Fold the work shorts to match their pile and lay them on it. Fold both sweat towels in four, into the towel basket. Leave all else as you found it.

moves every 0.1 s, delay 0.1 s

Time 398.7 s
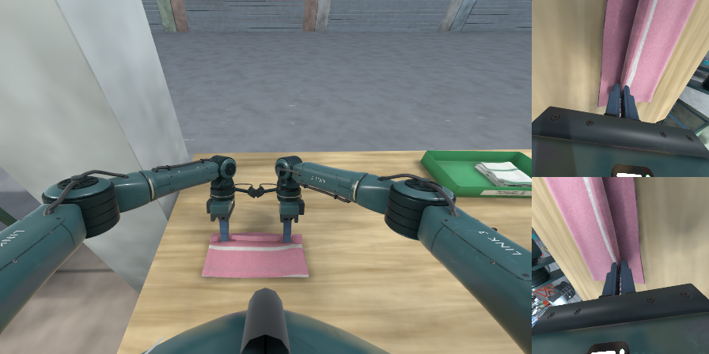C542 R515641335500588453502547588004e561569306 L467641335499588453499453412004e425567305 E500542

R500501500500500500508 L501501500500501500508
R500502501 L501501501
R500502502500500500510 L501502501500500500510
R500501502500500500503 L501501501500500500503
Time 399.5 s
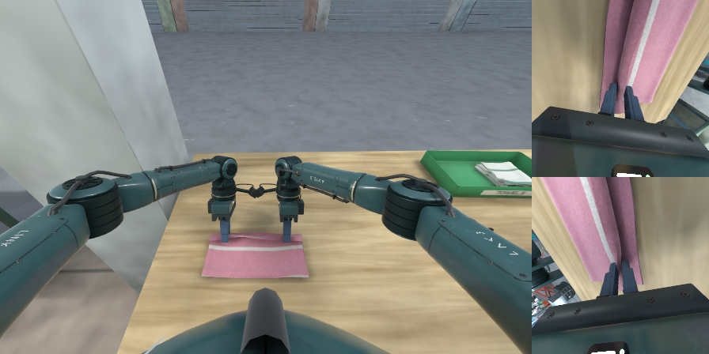C542 R515642335500588453502547588009e560569306 L468642335499588453498453412015e427567305 E500542

hold
L500500500500500500500
R500500500500500501505 L500501501500500500504
R500501500
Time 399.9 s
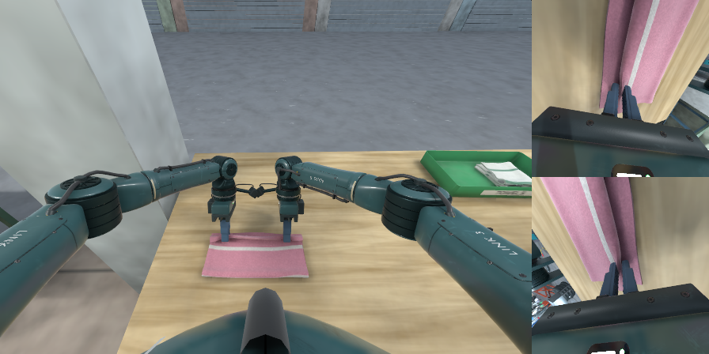C542 R515642336500588453502547588009e560569306 L468642335499588453498453412009e426567305 E500542

R500501500500500500508 L500501501500500500504
hold
R500500501500500500504 L500500500500500500504
hold
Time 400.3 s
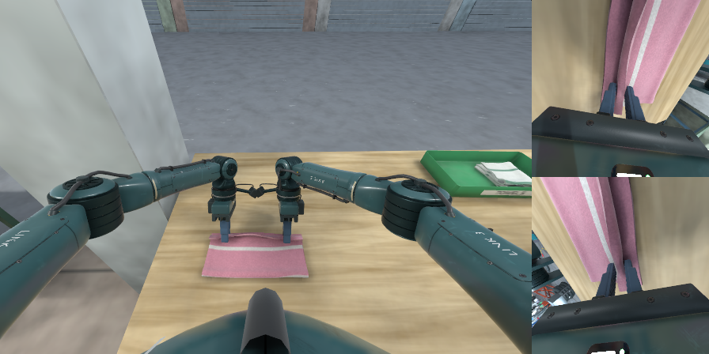C542 R515642336499588453502547588017e560569306 L468642336499588453498453412017e427567305 E500542

R500500501 L500500501
hold
hold
hold
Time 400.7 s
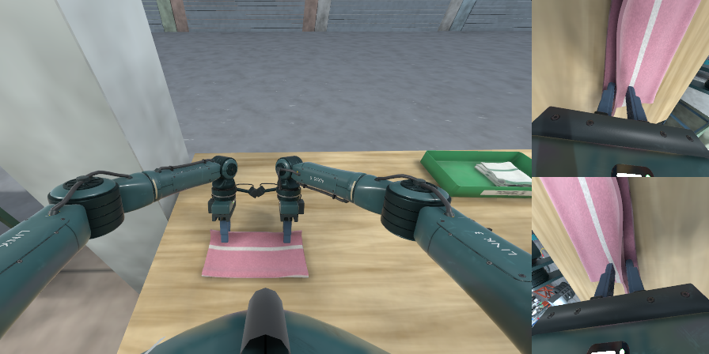C542 R515642336499588453502547588021e560569306 L468642336499588453498453412021e427567305 E500542

R500500507 L500500507
R500499515501500500503 L500498514501500499503
R501493520504500499500 L501492520503500499500
R502487520506500499506 L501486520505499500505e506486505
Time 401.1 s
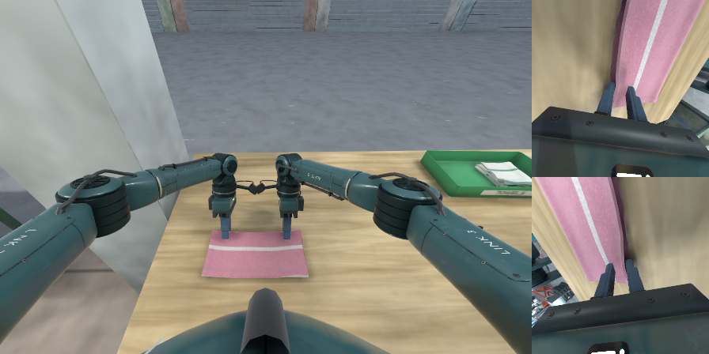C542 R515642340499589454502546589024e556569306 L468641340499589454498454411024e430567306 E500542

R505482514508500500500 L504483515507497501500e497485504
R509482506509500501500 L508483508508494502500
R514485497508501501500 L512487500507490503500
R518488491507501502500 L516490496506486504505
